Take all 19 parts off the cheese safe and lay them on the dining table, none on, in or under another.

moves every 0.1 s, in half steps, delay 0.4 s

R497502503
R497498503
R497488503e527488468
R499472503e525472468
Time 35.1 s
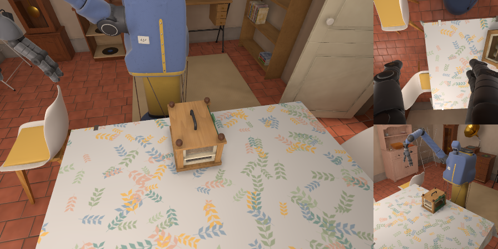C547 R372585379500600499600500505153t500408677i515590678m485590678e316498481

R499458503e525460468
R497450503e530456469
R497448503e532454470
R497454503e530458469
R497458503e527460468
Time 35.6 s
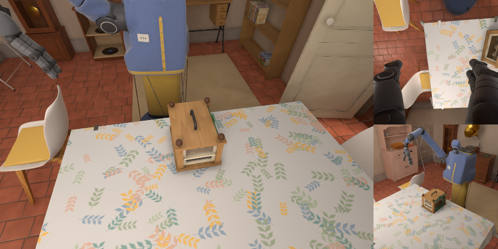C547 R372578379500600499600500505153t500408677i515590678m485590678e316492482

R497462503e527462466
R497460503e527460468
R497458503e529458467
R497458503e529458467
R497458503e528460465
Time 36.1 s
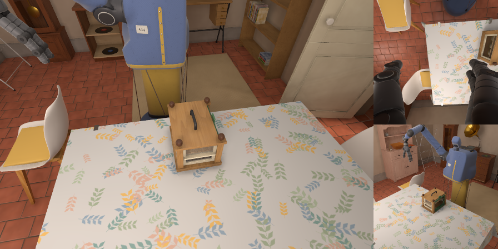C547 R372566379500600500600500505153t500408677i515590678m485590678e317481482

R497460503e527460466
R497464503e526462464
R497474503e523468463
R497488503
hold
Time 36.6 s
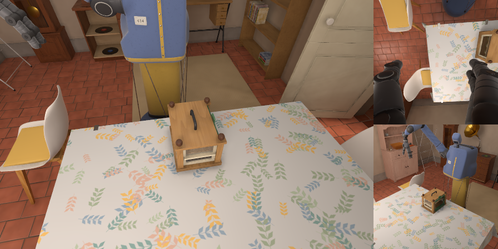C547 R372555379500600499600500505153t500408677i515590678m485590678e316469482

hold
hold
hold
hold
B500505501
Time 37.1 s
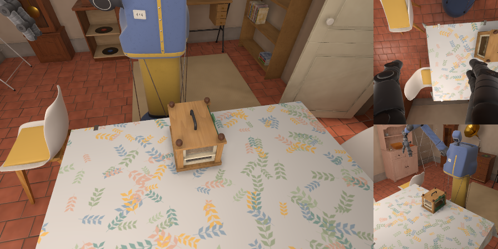C547 R372552379500600500600500505153t500408677i515590678m485590678e316465482

R497500503 B499517505
B499531508
B500543510
B500553512
B498561515
B497564517
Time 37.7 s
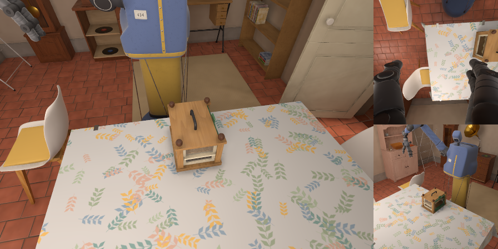C547 R383553378501600500600499507153t500408677i515590678m485590678e324464481

B497564519
B497559518
B496552517
B495541514
B495529511
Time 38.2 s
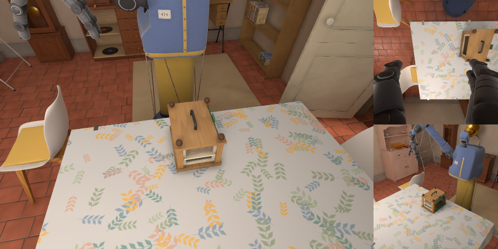C547 R429550380500600499599501512153t500408677i515590678m485590678e359464478

B496515506
hold
hold
hold
hold
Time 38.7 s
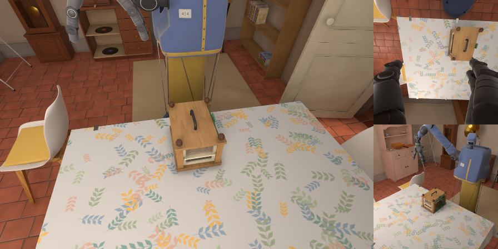C547 R449552379500600500599500516153t500408677i515590678m485590678e382464476

hold
hold
hold
hold
hold
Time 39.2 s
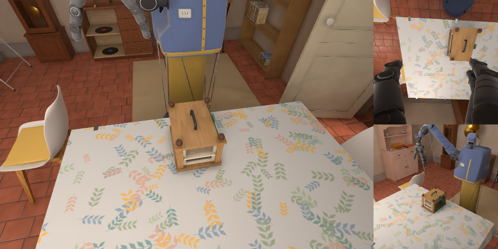C547 R449552380500600500599500516153t500408677i515590678m485590678e382464477

hold
R503502503
R501500504
R497500505
R494498506
